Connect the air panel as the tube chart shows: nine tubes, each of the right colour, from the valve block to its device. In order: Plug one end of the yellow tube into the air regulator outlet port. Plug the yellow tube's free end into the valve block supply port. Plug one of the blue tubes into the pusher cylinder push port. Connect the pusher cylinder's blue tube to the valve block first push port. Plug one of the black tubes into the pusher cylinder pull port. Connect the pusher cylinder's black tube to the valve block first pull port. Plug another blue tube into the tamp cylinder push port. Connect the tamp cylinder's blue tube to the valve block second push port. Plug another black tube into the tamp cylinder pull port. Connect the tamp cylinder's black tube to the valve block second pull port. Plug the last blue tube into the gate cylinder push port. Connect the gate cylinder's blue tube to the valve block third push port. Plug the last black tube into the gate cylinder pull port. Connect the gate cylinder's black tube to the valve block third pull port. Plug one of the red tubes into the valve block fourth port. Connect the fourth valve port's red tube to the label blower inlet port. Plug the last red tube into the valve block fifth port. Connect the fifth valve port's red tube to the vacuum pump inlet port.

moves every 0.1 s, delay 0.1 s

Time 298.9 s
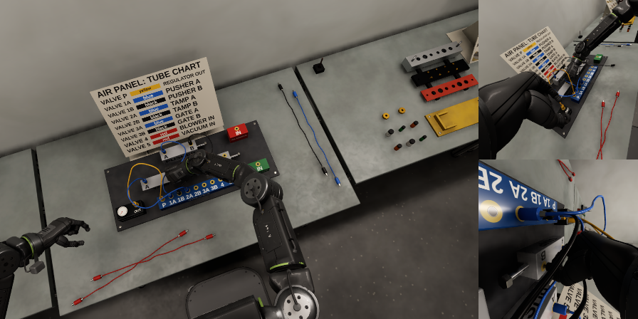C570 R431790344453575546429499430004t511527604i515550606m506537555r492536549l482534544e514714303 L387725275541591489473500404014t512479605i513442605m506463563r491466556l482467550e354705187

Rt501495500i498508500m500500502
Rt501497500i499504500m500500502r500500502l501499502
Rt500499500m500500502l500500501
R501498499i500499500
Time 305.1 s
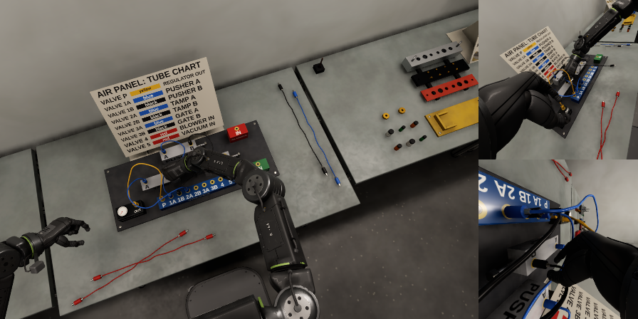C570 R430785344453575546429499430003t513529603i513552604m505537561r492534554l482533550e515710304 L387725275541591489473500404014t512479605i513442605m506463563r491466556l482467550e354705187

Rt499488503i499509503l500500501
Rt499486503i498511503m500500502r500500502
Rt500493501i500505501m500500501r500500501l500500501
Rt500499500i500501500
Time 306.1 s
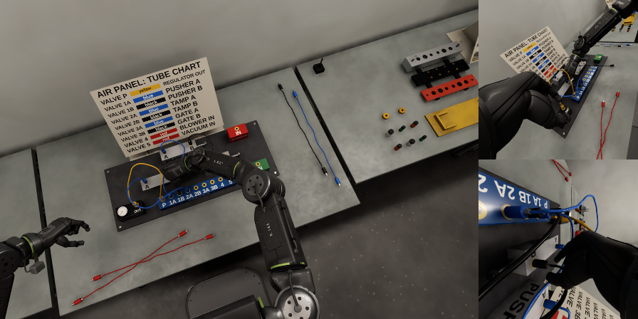C570 R430785344453575546429499430012t513522605i513556605m506537562r492534555l482533550e515710304 L387725275541591489473500404014t512479605i513442605m506463563r491466556l482467550e354705187

hold
hold
hold
R509489493t500498500i500502500
R518478486500502500500
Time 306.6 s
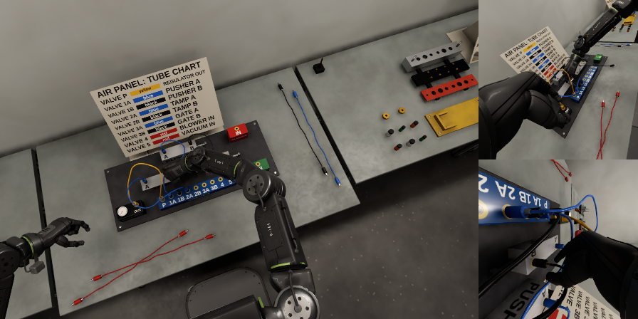C570 R431785344453575546429499430012t513522605i513556605m506537562r492534555l482533550e516709304 L387725275541591489473500404014t512479605i513442605m506463563r491466556l482467550e354705187

R528466480500508500500
R534460477500516500500
R536459478499524500500
R535461480499530500500
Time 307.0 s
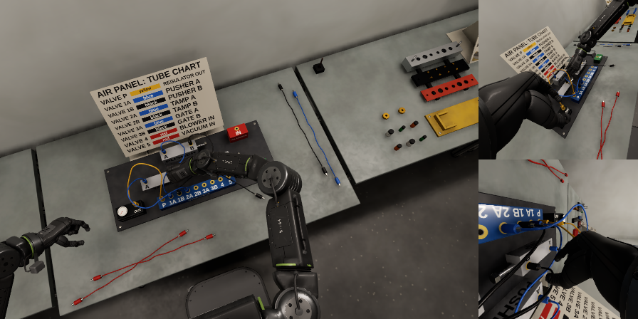C570 R438776340457575550424499435014t513520605i513558605m506537562r492534555l482533550e527699307 L387725275541591489473500404014t512479605i513442605m506463563r491466556l482467550e354705187

R533464483499532500500
R532466485500533500500
R531468487500533500500
R530469488499533500500e520483494
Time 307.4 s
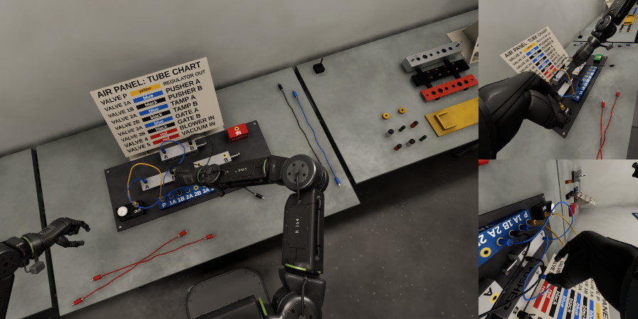C570 R451763333479575562405499470015t513520605i513558605m506537562r492534555l482533550e542684305 L387725275541591489473500404014t512479605i513442605m506463563r491466556l482467550e354705187

R529470489495533499500e518488495
R528471489491531499500e513483494
R527471490486530500500e512477493
R527472491483528502500
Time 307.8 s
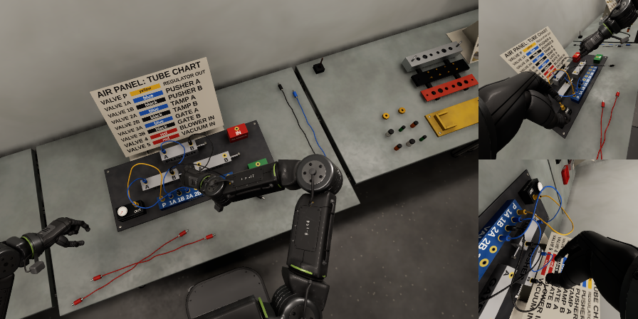C570 R459754330500578562400498503015t513520605i513558605m506537562r492534555l482533550e547681304 L387725275541591489473500404014t512479605i513442605m506463563r491466556l482467550e354705187

R526471492481527504500
R527471493480526505500
R528471493479525507500
R529470493478523509500
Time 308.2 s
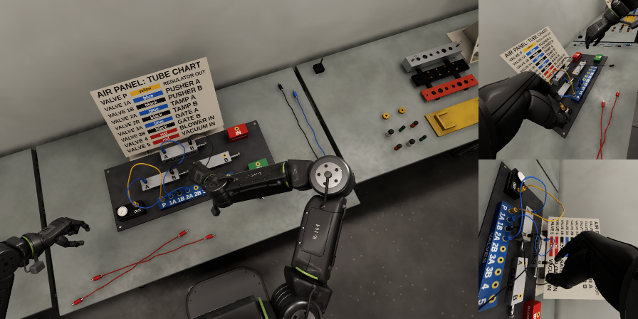C570 R470744327514591540407498537015t513520605i513558605m506537562r492534555l482533550e555672299 L387725275541591489473500404014t512479605i513442605m506463563r491466556l482467550e354706187

R532469493476519511500
R535467492475514513500
R538464491474508516500
R540462491473504518500
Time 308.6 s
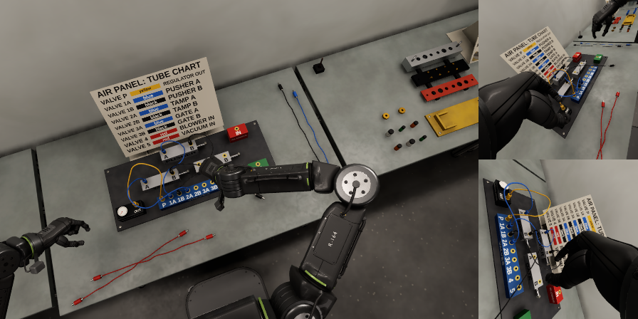C570 R478736324509598515417499555015t513520605i513558605m506537562r492534555l482533550e566671294 L387725275541591489473500404014t512479605i513442605m506463563r491466556l482467550e354706187

R542460490472501519500
R543459490472500519500
R542460489475500518500
R538463490479500515500
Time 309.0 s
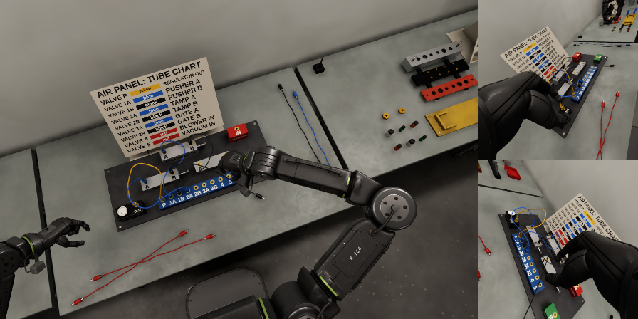C570 R493721319486597481419500558015t513520605i513558605m506537562r492534555l482533550e586679279 L387725275541591489473500404014t512479605i513442605m506463563r491466556l482467550e354706187

R526474492486499510500
R514486495492499505500
R504495498
hold
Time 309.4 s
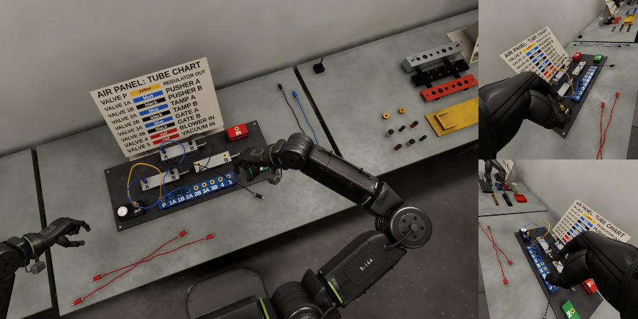C570 R501713316475591466418499558015t513520605i513558605m506537562r492534555l482533550e591683275 L387725275540591489473500404014t512479605i513442605m506463563r491466556l482467550e354706187

hold
hold
B500497500
B502490500
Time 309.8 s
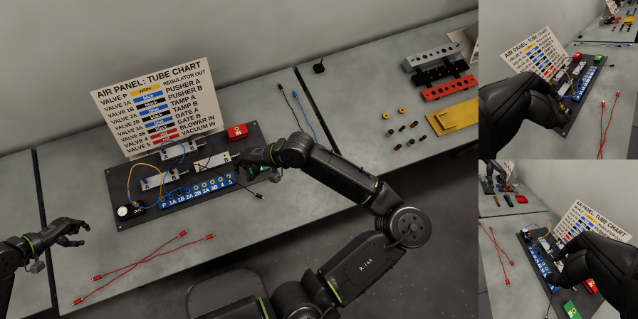C570 R501713316476591466418500558015t513520605i513558605m506537562r492534555l482533550e591682275 L387725276540591489473500404014t512479605i513442605m506463563r491466556l482467550e355706187

B504480501
B506469501
B507458501
B509449500
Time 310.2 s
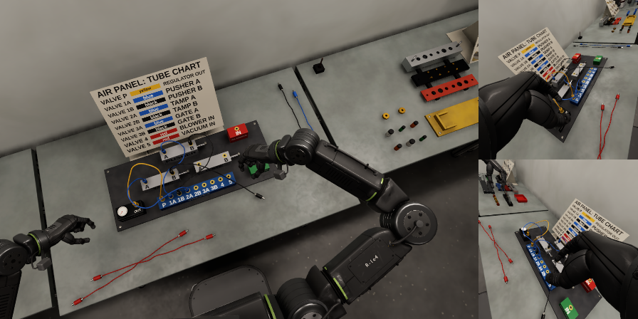C570 R507713320476591466418500558015t513520605i513558605m506537562r492534555l482533550e601683281 L394725280541591489474500404014t512479605i513442605m506463563r491466556l482467550e365706193

B510442500
R502499499 B511437501
B512434501
B512434501
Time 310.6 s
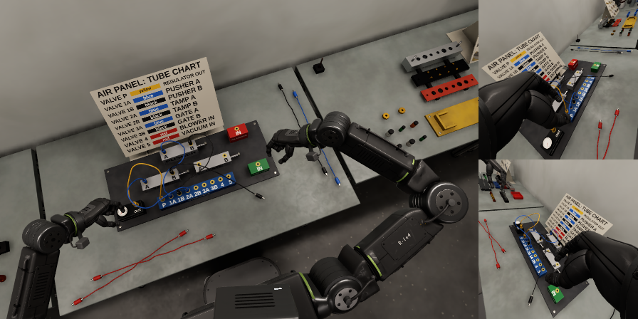C570 R527713331476591466418500558015t513520605i513558605m506537562r492534555l482533550e617683290 L414725290540591489474500404014t512479605i513442605m506463563r491466556l482467550e381706202

B512435500
B511438501
B510443501
B509450501
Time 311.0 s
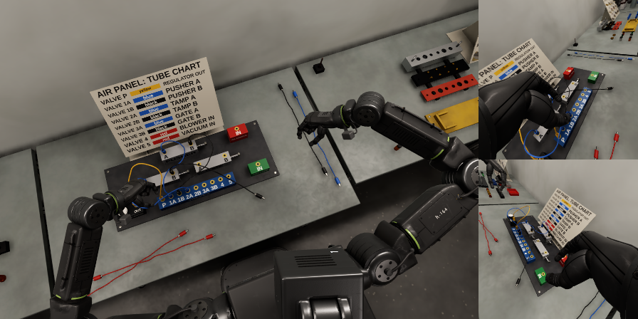C570 R550713345476591466418500557015t513520605i513558605m506537562r492534555l482533550e640682304 L437725304540591489474500403014t512479605i513442605m506463563r491466556l482467550e404706215

B507458500
B506468500
B504479500
B502490500
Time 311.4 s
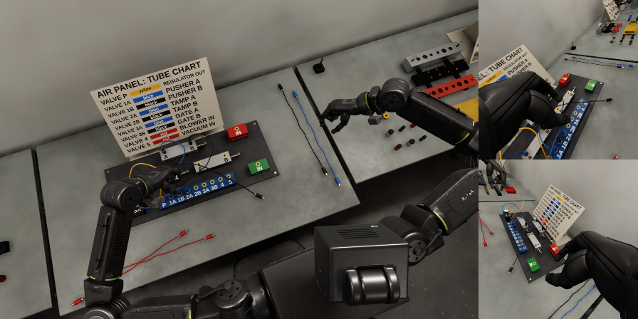C570 R566713354475591465418500557015t513520605i513558605m506537562r492534555l482533550e655682313 L453725313540591489474500403014t512479605i513442605m506463563r491466556l482467550e420706224

hold
hold
hold
hold
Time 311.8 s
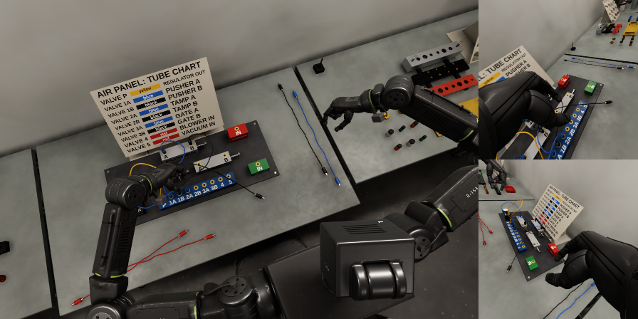C570 R567713355476591466418500557015t513520605i513558605m506537562r492534555l482533550e658682314 L454725313541591489474500403014t512479605i513442605m506463563r491466556l482467550e422706225

hold
hold
hold
hold
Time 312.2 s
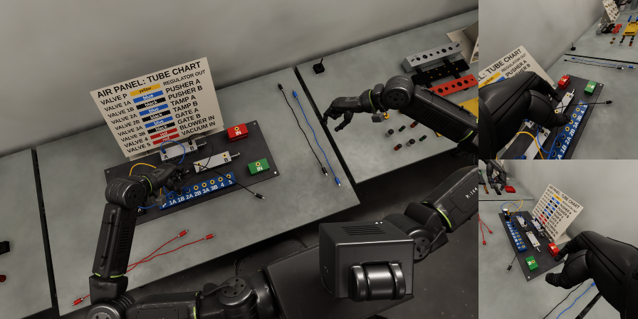C570 R568713355476591466418500557015t513520605i513558605m506537562r492534555l482533550e658682314 L455725314540591489474500403014t512479605i513442605m506463563r491466556l482467550e422706225

L506511500
L514524503500501500500
L525536507500502499500
L532542510500502498500
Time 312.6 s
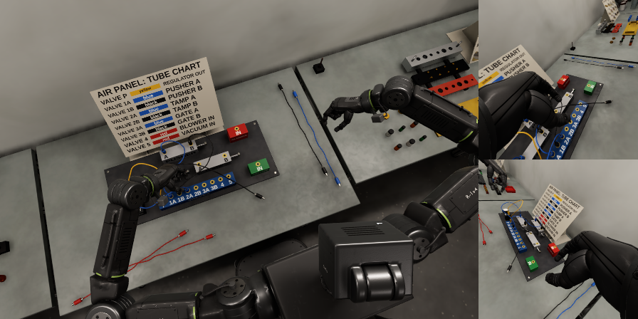C570 R567713355476591466418500557015t513520605i513558605m506537562r492534555l482533550e658682314 L456728314540591489474500404014t512479605i513442605m506463563r491466556l482467550e422707225

L537546511500503496500
L539549512500503495500
L540550512500504494500
L540550512499504494500
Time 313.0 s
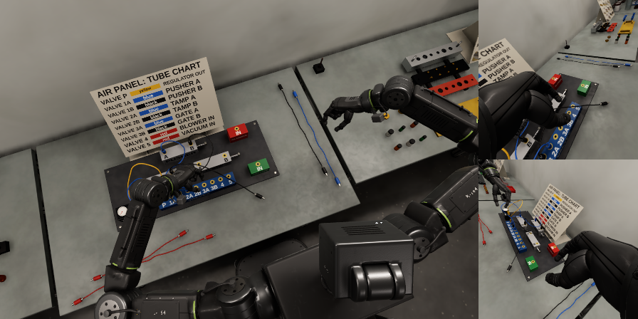C570 R567713355476591466418500557015t513520605i513558605m506537562r492534555l482533550e658682314 L469745318544589487470500405014t512479605i513442605m506463563r491466556l482467550e425719231

L540550512499504494500
L540549512499504494500
L540549512499504494500
L540549512499505494500
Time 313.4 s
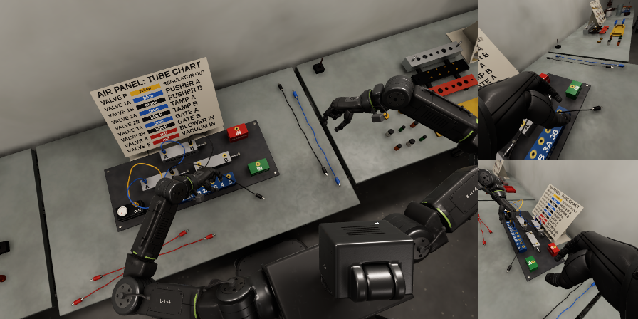C570 R567713355476591466418500557015t513520605i513558605m506537562r492534555l482533550e658682314 L481760322549585483466501406014t512479605i513442605m506463563r491466556l482467550e429729237

L540550512499504494500
L539550511499504494500
L536548509500503495500
L531544507500503496500
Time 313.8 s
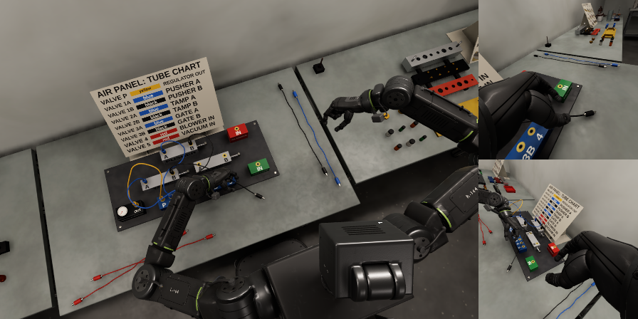C570 R567713355476591466418500557015t513520605i513558605m506537562r492534555l482533550e658682314 L496778327555581478460502408014t512479605i513442605m506463563r491466556l482467550e440743245

L525540504500502497500
L518534501500502498500
L511523499
L505512498
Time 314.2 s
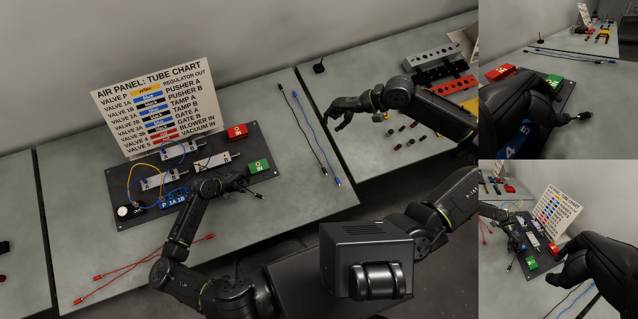C570 R568713355476591466418500557015t513520605i513558605m506537562r492534555l482533550e658682314 L504790328557578476458503409014t512479605i513442605m506463563r491466556l482467550e445749248

hold
hold
hold
hold
hold
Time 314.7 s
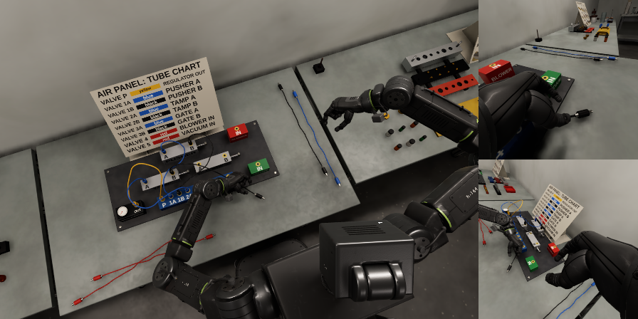C570 R568713355476591466418500557015t513520605i513558605m506537562r492534555l482533550e658682314 L505793328557578476458504409014t512479605i513442605m506463563r491466556l482467550e447750248

L499499499
L498499500
hold
hold
L500499499
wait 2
L510505494499500497500t500499500i500501500
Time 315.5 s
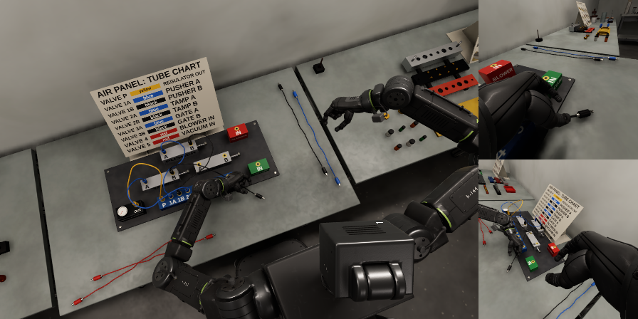C570 R568713355476591466418500557015t513520605i513558605m506537562r492534555l482533550e658682314 L505793328557578476458504409014t512479605i513442605m506463563r491466556l482467550e447750248

L519511489498499495500
L525518486497499493500
L524521486496499492500
L518523490
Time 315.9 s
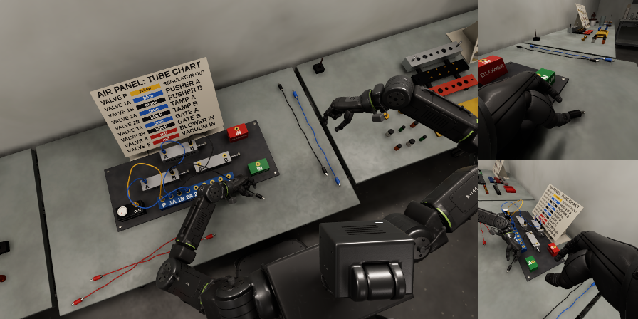C570 R568713355476591466418500557015t513520605i513558605m506537562r492534555l482533550e658682314 L512798325563574474459504409013t512478605i513443605m506463563r491466556l482467550e450753246

L511523493498500496500
L505519497
L502515498
L500509499
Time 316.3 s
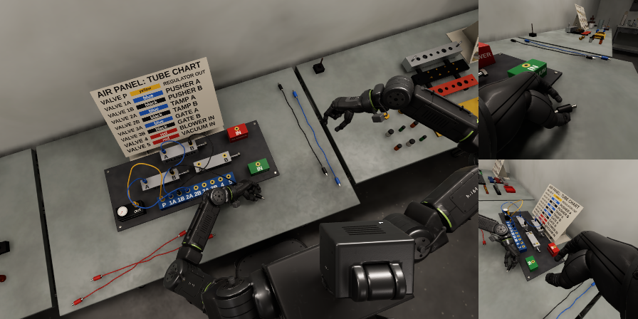C570 R568713355476591466418500557015t513520605i513558605m506537562r492534555l482533550e658682314 L515804323565571473459503409013t512478605i513443605m506463563r491466556l482467550e454756246

hold
L499503499l500500501
Lt499497500i500503500
Lt499495500i500505500
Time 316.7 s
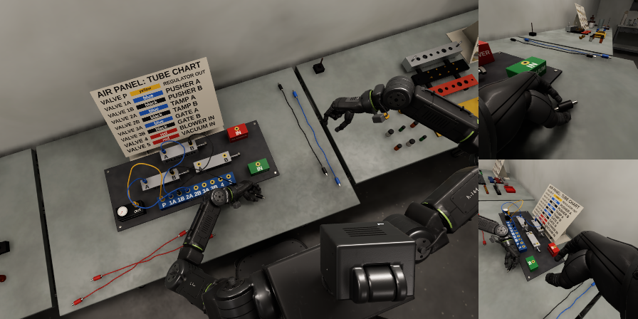C570 R568713355476591466418500557015t513520605i513558605m506537562r492534555l482533550e658682314 L515805323565571473459504409012t514478605i513443605m506463563r492467556l483468550e455756246

hold
Lt498494500i500505500
Lt498494499i501505500
Lt498494499i501505500
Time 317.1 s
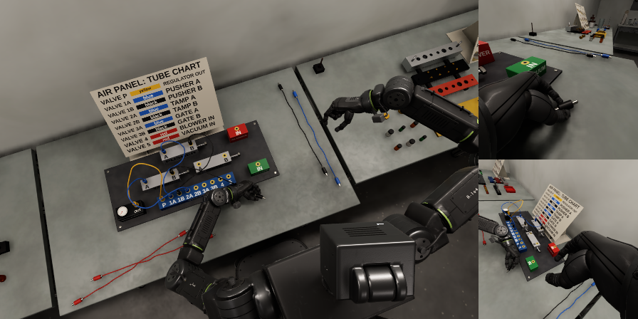C570 R568713355476591466418500557015t513520605i513558605m506537562r492534555l482533550e658682314 L515805323565571474459504409005t515473605i513448606m506463563r492467556l483468550e455756246

Li501505498m500500499
Lt499488496i502511496m500500498r500499498l500499499
Lt499483494i502516494m500500497r500500497l500500498
Lt500482493i503516494
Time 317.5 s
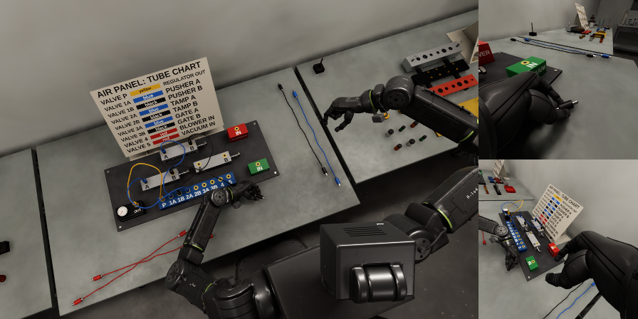C570 R568713355476591466418500557015t513520605i513558605m506537562r492534555l482533550e658682314 L515806323565571474459504409003t515472605i513449605m506463562r492466555l483467549e455757246

Lm500500497r500500498l500500498
L499502499i503516494r500500498l500500498
L499502499t499483494m500500497r500500498
Lr500500498l500500498
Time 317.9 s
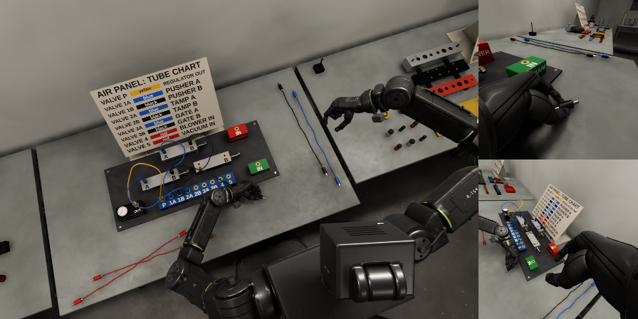C570 R568713355476591466418500557015t513520605i513558605m506537562r492534555l482533550e658682314 L515806323565571473459503409002t516471604i515449606m506463558r492467552l483467546e455757246

hold
Lm500500498r500500498
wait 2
Lm500500498r500499498l500499499
hold
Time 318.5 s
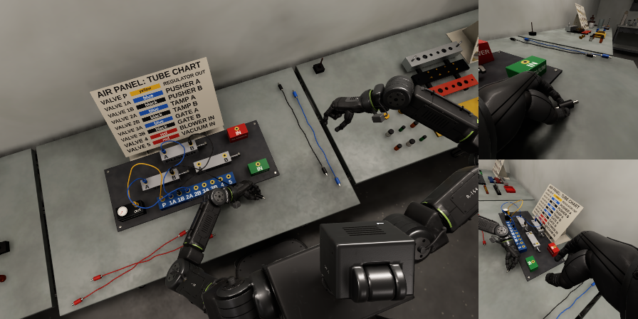C570 R568713355476591466418500557015t513520605i513558605m506537562r492534555l482533550e658682314 L515806323565571473459503409002t516471605i514449606m506463554r492466548l482466543e455757246

hold
Lm500499498r500499499l500499499
hold
hold
hold
hold
Lr499499499l500499500
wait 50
L498488499501500502500e491493500
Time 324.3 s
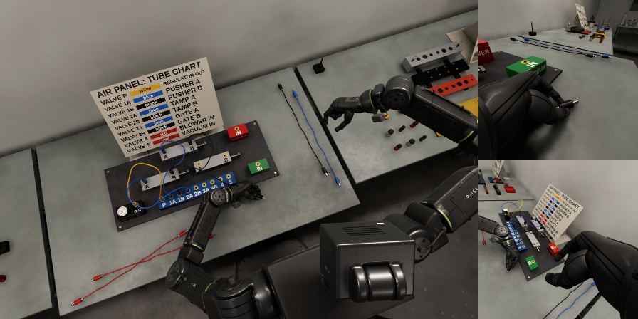C570 R568713355476591466418500557015t513520605i513558605m506537562r492534555l482533550e658682314 L515806323565571473459503409003t516471605i514449606m506462552r491464547l482464543e455757246

L494475499502501505500e482487500
L484463500506502512500t499486495i501514495r500499500
L474461500509503519500t500484494i501516494
L467466501512504525500i502517494
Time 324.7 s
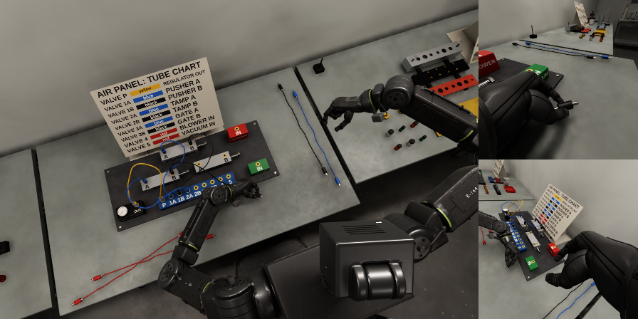C570 R568713355476591466418500557015t513520605i513558605m506537562r492534555l482533550e658683314 L510797324556579476457503410003t513471605i513449605m506462552r491464547l482464543e447751246

L464473501513505527500
L463479501513505528500
L463482501514505527500
L464484501514505527500
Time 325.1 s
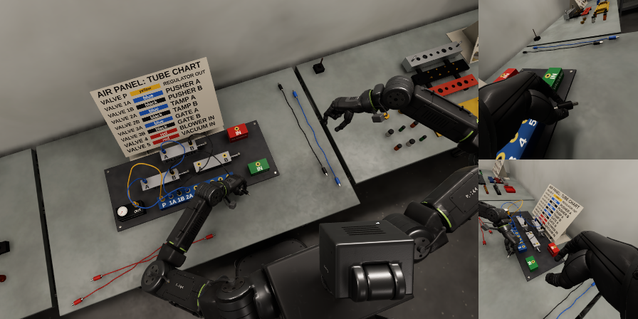C570 R568713355476591466418500557015t513520605i513558605m506537562r492534555l482533550e658682314 L497789325527595488451503413003t513471604i513449606m506462552r491464547l482464543e439743244

L465486501515505527500
L465487501515505527500
L465487500516505527500t501485495i502515494
L465488500516505527500t501487496i502514495
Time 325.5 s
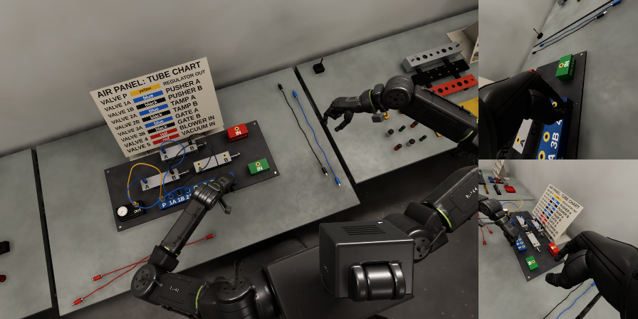C570 R567713355476591466418500557015t513520605i513558605m506537562r492534555l482533550e658682314 L486785326500600502446502416003t513471604i513449606m506462552r491464547l482464543e436739242

L465488500517505527500t501488496i502512496
L464488500517505526500t501486495i502513495
L462489500518505526500t502484495i503515495
L459491500518505525500t501486495i502514495
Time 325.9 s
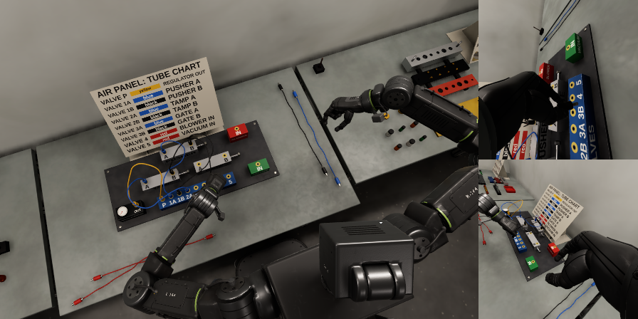C570 R567713355476591466418500557015t513520605i513558605m506537562r492534555l482533550e658682314 L473781327471593523441501419003t513471605i513449606m506462552r491464547l482464543e432735237

L457494501518505524500t502485495i503515495
L460503501515504521500t502484494i503517493
L467512500512504517500i503517494
L479519500
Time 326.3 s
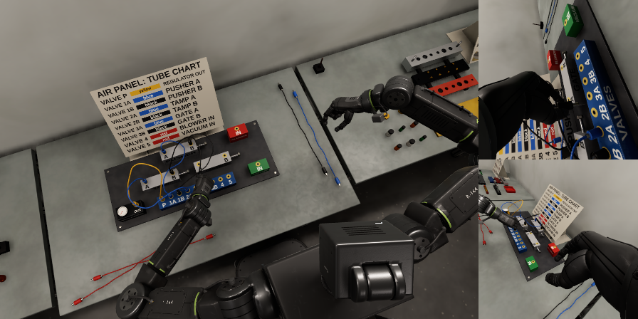C570 R567713355476591466418500557015t513520605i513558605m506537562r492534555l482533550e658682314 L457780329449575543436500423003t513471605i515449606m506462552r491464547l482464543e430731228

L489520499504501505500t501486495i500514495
L496515499t501488496i501513495
Lt501492498i501509497
Lm500501501r500500501l500501501
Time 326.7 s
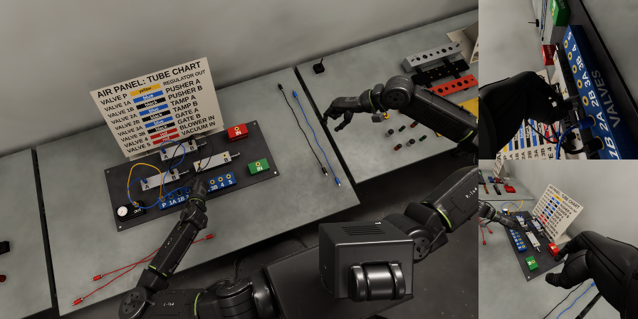C570 R567713355476591466418500557015t513520605i513558605m506537562r492534555l482533550e658682314 L454786329446571546435500424003t512471605i513449606m506462552r491464547l482464543e432733227

Lm500501502
Lr500501501
hold
hold
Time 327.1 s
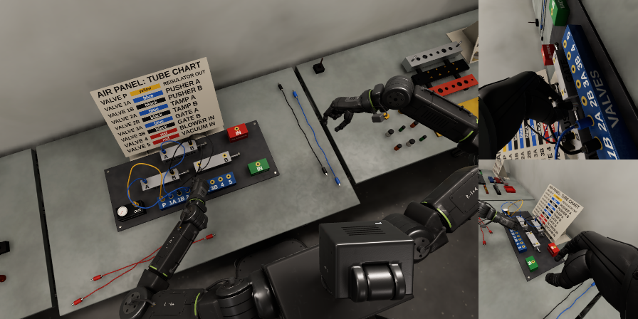C570 R567713355476591466418500557015t513520605i513558605m506537562r492534555l482533550e658682314 L454786329446571546435500424003t512471605i513449606m506463554r491465548l482465544e432733227

hold
L501503498505500500500
L502507496510500500500
L502509496510500500500t501492498i501508498m500500501r500500501l501500501
L501508497
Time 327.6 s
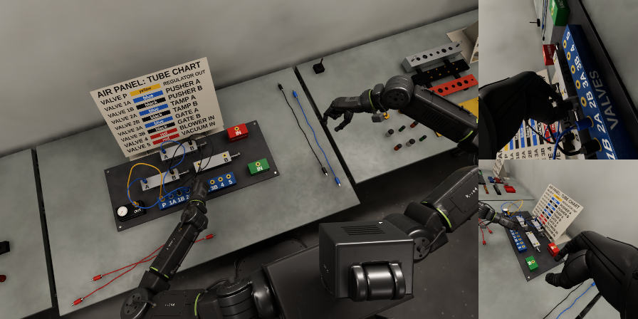C570 R567713355476591466418500557015t513520605i513558605m506537562r492534555l482533550e658682314 L455787329446568550435505424003t512471605i513449606m506463554r491465548l482465544e434736224

L500506498
L500505499
L500505499m500500501
L501504499
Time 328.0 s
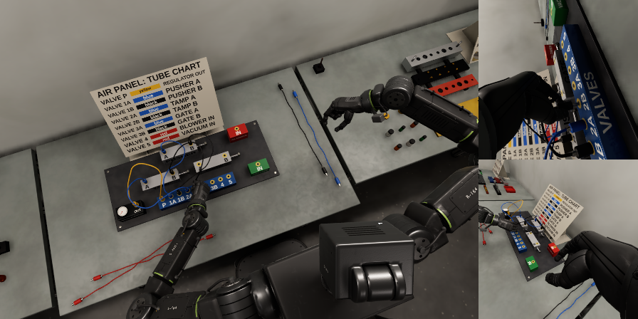C570 R567713355476591466418500557015t513520605i513558605m506537562r492534555l482533550e658682314 L455789328446566552435507424003t512471605i513448606m506463555r492465549l482465545e435738223

L500503499
hold
L500501499
hold
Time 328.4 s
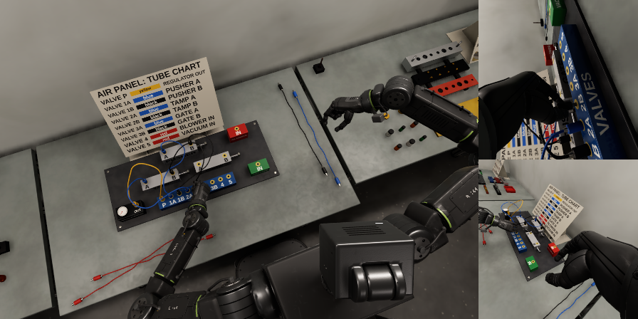C570 R568713355476591466418500557015t513520605i513558605m506537562r492534555l482533550e658682314 L455790328446566552435507424003t512471605i513448606m506463556r492465549l482465545e436739223

Lt501491497i501510497
Lt502489497i502511497m500500499r500500499
Lt502488496i502513496m500500498l500500499
L499502499t502487496i502514495r500499498
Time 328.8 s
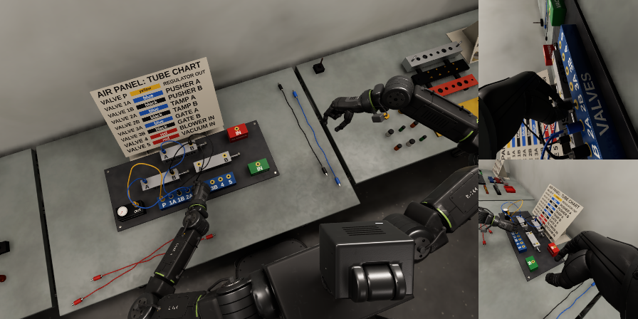C570 R567713355476591466418500557015t513520605i513558605m506537562r492534555l482533550e658682314 L455790328446566552435507424003t512471605i513448606m506463555r492465549l482465545e436739223

L499503498t502486496i502515495m500499498
L499504498l500499499
hold
Lt503486495
